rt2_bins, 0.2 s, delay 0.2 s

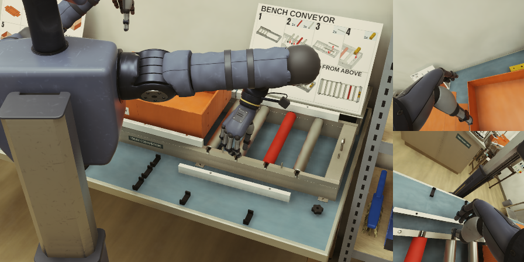R 224 -444 126, 7 -5 -100, -75 66 -9, 18, tips 15 30 124, 21 63 126, 4 64 126, -12 63 121, -28 65 110. L 587 -85 374, 0 0 -100, -100 0 0, 96, tips 15 12 123, 21 -106 124, 4 -106 125, -13 -107 122, -28 -104 102. Base. Camera -959 -361 1132, 78 3 -62, 3 -100 -2

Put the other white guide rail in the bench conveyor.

0 122 133 117 127 126 149 208 128 128 128 128 128 128 128 128 128 128 128 128 128 128 128 128 128 128 128 128 128 0 128 128 128 128 128 128 128 128 128 128 128 128 128 128 128 128 128 128
